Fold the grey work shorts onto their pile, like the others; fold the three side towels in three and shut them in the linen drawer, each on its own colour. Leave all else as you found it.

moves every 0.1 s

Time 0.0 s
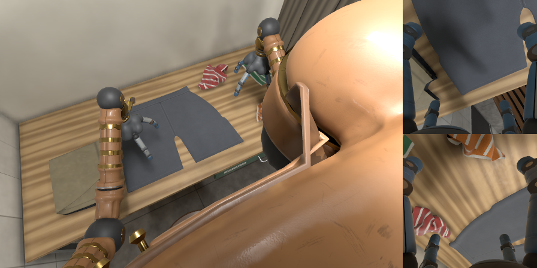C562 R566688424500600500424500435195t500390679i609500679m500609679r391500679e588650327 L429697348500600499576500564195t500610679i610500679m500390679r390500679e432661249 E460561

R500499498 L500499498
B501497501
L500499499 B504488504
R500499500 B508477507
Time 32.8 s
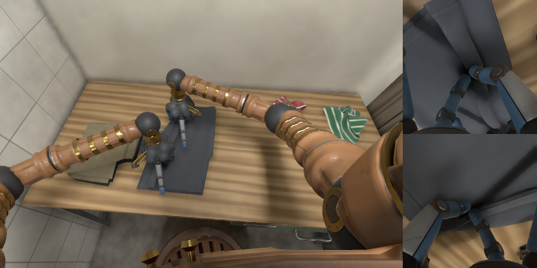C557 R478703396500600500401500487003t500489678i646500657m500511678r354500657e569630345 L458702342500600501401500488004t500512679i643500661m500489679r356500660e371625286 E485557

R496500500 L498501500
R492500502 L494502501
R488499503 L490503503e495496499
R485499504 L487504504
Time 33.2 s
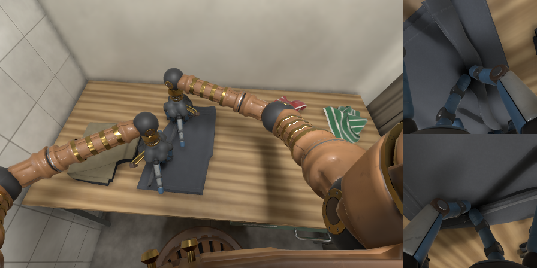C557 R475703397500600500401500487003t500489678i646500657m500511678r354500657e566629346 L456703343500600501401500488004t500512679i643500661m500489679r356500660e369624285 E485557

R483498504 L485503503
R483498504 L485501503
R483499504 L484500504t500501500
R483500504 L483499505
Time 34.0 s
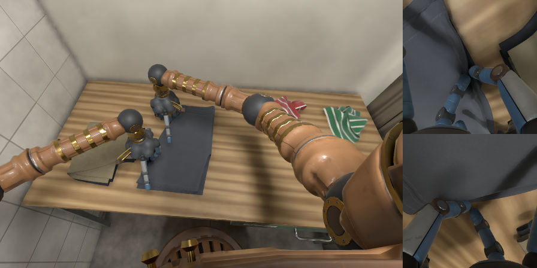C557 R460703402501600499401501487003t500488679i646500657m500511678r354500657e550624349 L442704346501600501401501488004t500512679i643500661m501488679r356500660e363621280 E485557

R496499501
R500499500
hold
L501499499
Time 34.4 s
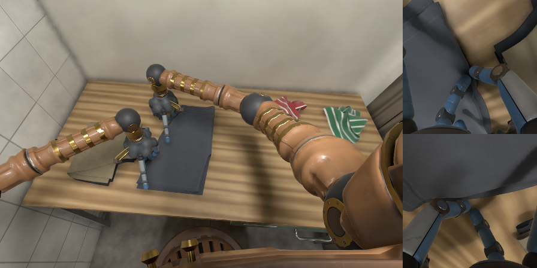C557 R458703403501600500401501487003t500488679i646500657m500511678r354500657e548624349 L441703347500600501401501488004t500512679i643500661m500488678r356500660e362621279 E485557

hold
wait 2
R502499499
hold
hold
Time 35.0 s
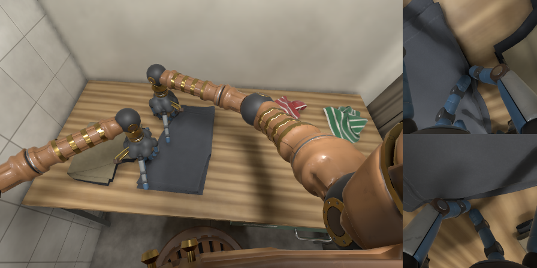C557 R459703402500600500401500487003t500488679i646500657m500511678r354500657e549624349 L441703347500600501401500488004t500512679i643500661m499488678r356500660e362621279 E485557

hold
R496499500 L498498500
R490498501e485492503 L493495501
R486493502e482488505 L489490501
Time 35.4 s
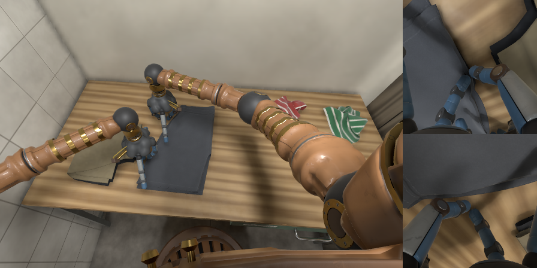C557 R455703403501600500401500487003t500488679i646500657m500511678r354500657e546623350 L438702347500600501401500488004t500512679i643500661m499488678r356500660e361620279 E485557

R486486502500501500500 L488486501
R493480500500503500500 L491482499500497500500
R500476498500506500500 L496479497500494500500
R504475497500509500500 L498478495500491501500
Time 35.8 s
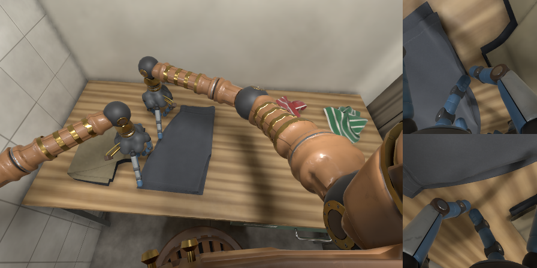C557 R453694403501600500400501494003t500488679i646500657m500511678r354500657e544619352 L435694347501600501402501481004t500512679i643500661m499488678r356500660e358617277 E485557

R506475494500510500500 L499480493500489501500e496495499
R507477491500510500500 L499481491500490500500
R508479490500509500500 L499482489499490500500
R510481489500508500500 L499484488499491500500
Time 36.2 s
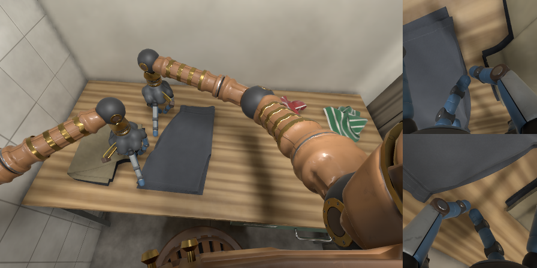C557 R456684400500600500400500509003t500488679i646500657m500511678r354500657e548619352 L434686343500600501406501465004t500512679i643500661m499488678r356500660e356616274 E485557

R512483489500508500500 L500486488500492500500
R512488491499506500500 L500489490500494501500
R510492493499503500500 L500493492499496501500
R506496496e502497502
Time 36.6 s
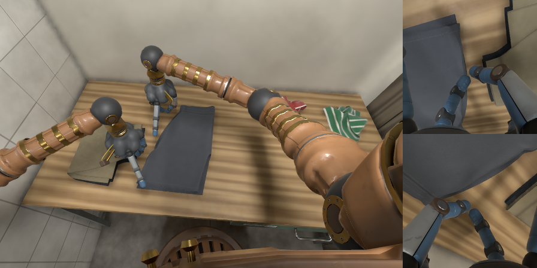C557 R460679396500600500401500517003t500488679i646500657m500511678r354500657e554621352 L433682339500600501409500458004t500512679i643500661m499488678r356500660e354616272 E485557

L501499499
L501499499500500500500
L501499499
R502499498500501500500t500497500m500504500 Lt500503500m501497500
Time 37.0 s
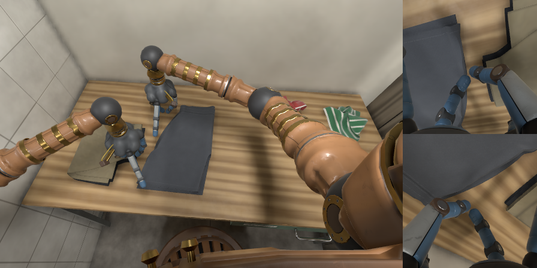C557 R460679396500600500401500517003t500488679i646500657m500511678r354500657e554620352 L433682339500600501409500458004t500512679i643500661m500488678r356500660e354616272 E485557

R507499492500504500500t500491500m500509500 L501499498500499500500t500509500m501491500
R515500486500508500500t500486500m500514500 L501500497500497500500t500514500m500486501
R524499479500513500500t500483501m500517501 L502500494500496500500t500517500m500483501
R530498474500516500500m500514501e530513491 L502500493500495500500m500486501
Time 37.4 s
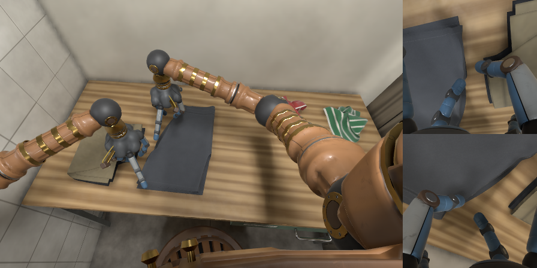C557 R467679389500600500405500532035t500471679i646500657m500527678r354500657e561625349 L434682337500600501412500453036t500529679i643500661m500473679r356500660e354617270 E485557

R531498472500517500500t500493500e534502496 L502500493500494500500
R529499473499517500500e534495499 L502501494500494500500
R527500472498517500500e532492500 L502502494500494500500m500499500
R527501472499517499500e531490500 L502502494500495500500
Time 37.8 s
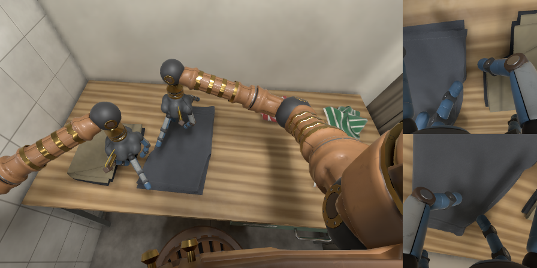C557 R480679377500600501417499556045t500467679i646500657m500532679r354500657e577625347 L434683335500600501416501445046t500532679i643500661m500467679r356500660e354620268 E485557

R525502472499517499500e528492498 L502502494500495500500
R522502472498517500500e524494497 L503502494500494500500
R519501473498517500500e521495497 L503502494500494500500
R518501474499517499500e519493498 L503503494500494500500
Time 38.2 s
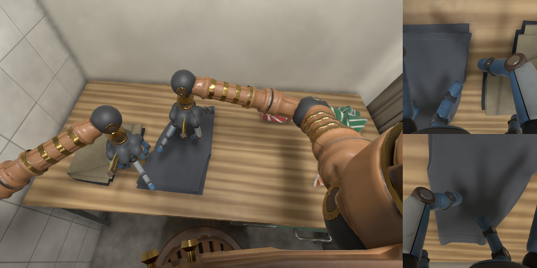C557 R489680365500600501435499576046t500467679i646500657m500533679r354500657e589623345 L435684333500600501422501438046t500532679i643500661m500467679r356500660e355622266 E485557

R516503474499517499500e517494497 L503503495500494500500
R514503475499517500500e515502493 L502503495500495501500
R513502475499517500500e513502494 L503504496500495501500
R512502475499517500500e512498497 L504505496500494500500
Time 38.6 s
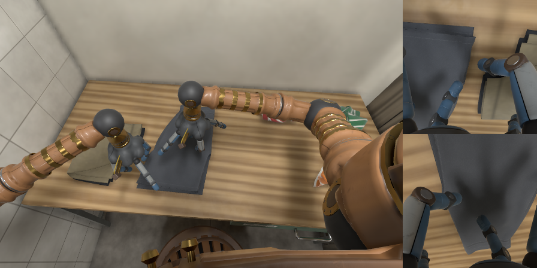C557 R495681354500600500458499591046t500467679i646500657m500533679r354500657e597623342 L436686331500600501427500431046t500532679i643500661m500467679r356500660e356625265 E485557

R509502475499517500500e509501495 L503505495500494500500
R507502474499517500500e506502495 L503504495500495500500
R504503474499517499500e503499498 L503504496500495500500
R502503475499517499500e500503497 L504504496500494500500
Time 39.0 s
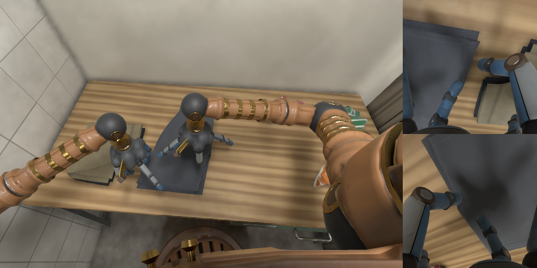C557 R497683343500600500485500599046t500467679i646500657m500533679r354500657e601623340 L437689330500600501434500425046t500532679i643500661m500467679r356500660e358628263 E485557

R500504475499517500500e499504498 L504505496500493500500
R499506474500517500500e498502501 L504506495501492501500
R498509473500517500500e496509496 L505506494501491502500
R497512472500517500500e494518488 L507506494501491501500
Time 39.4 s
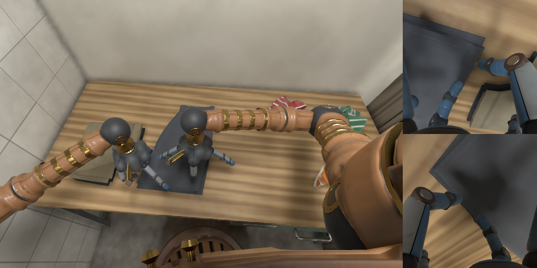C557 R497686331500600500512500599046t500467679i646500657m500533679r354500657e600626339 L439691328498600501444500417046t500532679i643500661m500467679r356500660e360632261 E485557

R496514473500517500500e494517489 L507507496501492501500
R497517475500516500500e495507497 L506509497501492502500
R498521480499516500500e496508496 L505513497501492502500
R498523485499515500500e498515488 L502515498501492502500
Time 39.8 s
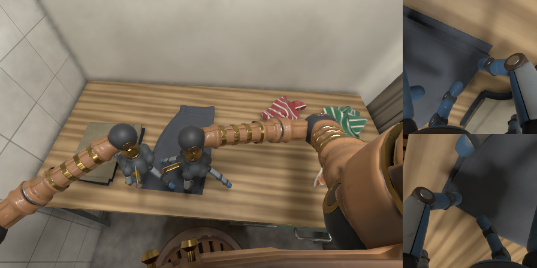C557 R495695322500600499537500593046t500467679i646500657m500533679r354500657e598631335 L441696327496600502455500411046t500532679i643500661m500467679r356500660e363636260 E485557

R498523490500509500500e499514487 L501516499
R499522494e500508492 L501516499500499500500
R499513497e500504497 L500510499
Re500501500
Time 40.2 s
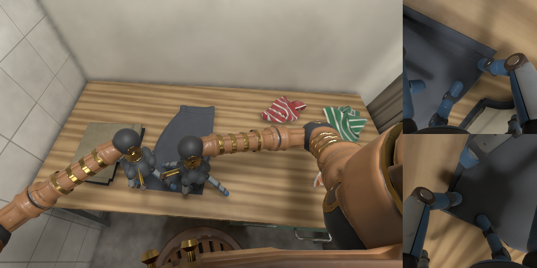C557 R494703320500600500542500591046t500467679i646500657m500533679r354500657e597636331 L441702327495600502458500409046t500532679i643500661m500467679r356500660e365639259 E485557

R500499500
hold
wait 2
R502500499 L501500500
R504501498 L501501502
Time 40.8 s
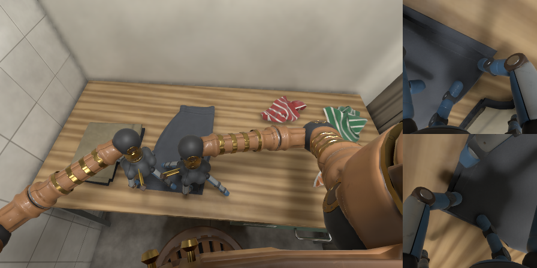C557 R495703320500600500542500591046t500467679i646500657m500533679r354500657e597636331 L441702327495600502458500409046t500532679i643500661m500467679r356500660e365639259 E485557

R504502498 L500502502
R503503499 L500502500
R501503500 L500503499
R500503499 L500503499
